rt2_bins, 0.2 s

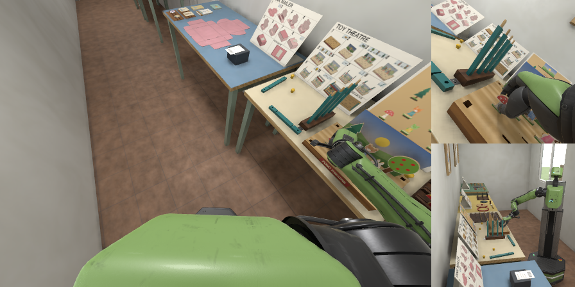R 453 -490 863, 24 -28 -93, 71 -60 37, 17, tips 16 43 123, 21 78 126, 3 73 126, -9 33 67. Base. Camera 117 2 1400, 51 2 -86, 3 -100 0

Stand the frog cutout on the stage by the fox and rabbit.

0 128 128 128 128 128 128 209 128 128 128 128 128 128 129 128 127 128 128 128 128 128 128
